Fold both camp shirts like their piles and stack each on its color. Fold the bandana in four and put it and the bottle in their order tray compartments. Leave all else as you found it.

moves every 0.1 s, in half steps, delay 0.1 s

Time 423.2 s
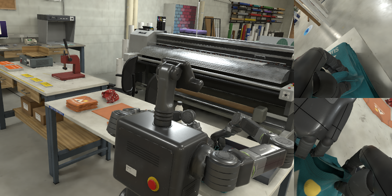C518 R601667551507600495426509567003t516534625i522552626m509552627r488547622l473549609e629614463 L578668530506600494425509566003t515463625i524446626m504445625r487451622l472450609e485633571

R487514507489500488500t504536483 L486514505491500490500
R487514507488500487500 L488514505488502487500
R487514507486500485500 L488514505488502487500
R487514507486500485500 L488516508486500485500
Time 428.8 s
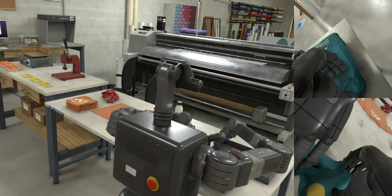C518 R594672555499600502426498567041t515519625i521575625m504575625r487576622l472578609e628621464 L571673534498600501425498567042t515482624i521425625m504424625r487425622l472422609e482633572

hold
hold
Lm499498501
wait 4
Li500499501
hold
Lm500498501
hold
Rt500498499 Li500499500
Lm501498501
L500498497
R499488499 L500488497i500499499
R497474500499502499500t500498501 L499474499501500499500m500498501
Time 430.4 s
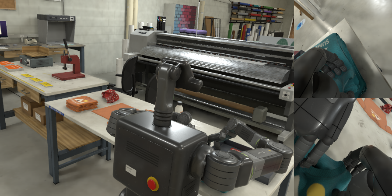C518 R594672555499600502426498567042t515518624i521575625m504575625r487576622l472578609e628621464 L571673534498600500426498567042t515482624i521425626m504425626r487425622l472422609e482633572

R500452497499506499500 L497456503501496499500
R505434493497510497500t500502500i500499500r500496500l500497500e509454495 L491442511500488497500
R518424481499518499500t501508499i500497500m500498500r500494500l500494500e519448477 L482432519499482499500i500501500m500501499e473462509
R530424467500522500500t500502500i500501500m499500500r500501500l500501500e526450460 L473430527500478500500
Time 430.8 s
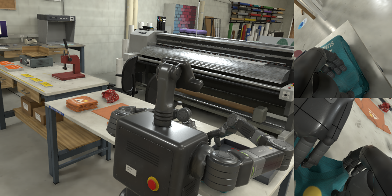C518 R594663555501600500429500570042t515518624i521574625m504575625r487574622l472576609e630613462 L570665535499600501423499563043t515482624i521424625m504423626r487425622l472422609e479628573

R538438462500526500500i500501500r500503500l500503500 L469440531500476500500m500501499
R538454462500526500500m500501500 L472456531500472500500
R537468463499528501500 L473468530500470500500
R536472462499530501500 L475470532500470500500
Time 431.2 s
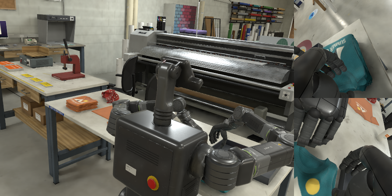C518 R601652548501600500442500582041t515519624i521575625m504575625r487575622l472578609e635607452 L564655541499600500413499549042t515482624i521425625m504424625r487425622l472422609e471622573

R537472460500530500500 L475474532500470500500
R536474456500530500500 L475476532500470500500
R534476455500530500500e518474443 L476478530500470500500
R536478453500530500500 L477478532501470501500
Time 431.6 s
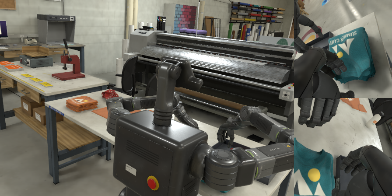C518 R608647541500600500460500591041t515519624i521575625m504575625r487576622l472578609e639603442 L560650548500600500405500531042t515482624i521425625m504424625r487425622l472422609e463619573

R536480453500530500500 L477482532501470501500
R537480452500530500500 L477482534500470500500
R537484449500530500500 L476484533500470500500
R537482449500530500500 L477484534500470500500
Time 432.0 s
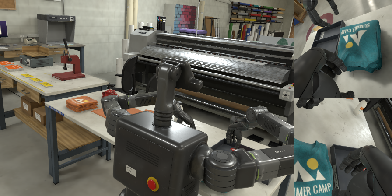C518 R616644532501600500479500598041t515519624i521575625m504575625r487576622l472578609e642600431 L555647554499600499401499511042t515482624i521425625m504424625r487425622l472422609e457617572

R538484446500532500500 L477486534501470499500
R538486446500530500500e502486443 L477488532500470500500
R539490442499530499500 L476490533500470500500
R541492441497530500500 L476492533501470501500
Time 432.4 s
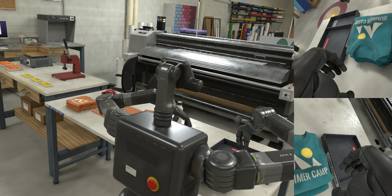C518 R623641522500600500499500600041t515519624i521575625m504575625r487576622l472578609e642598419 L551645561500600499400499491042t515482624i521425625m504424625r487425622l472422609e452616570

R542494442499530501500 L477496534501470501500
R540494446500528500500 L479496533500472500500
R532496455500522500500 L485496528500478500500
R521496464500516500500 L488498522501484499500
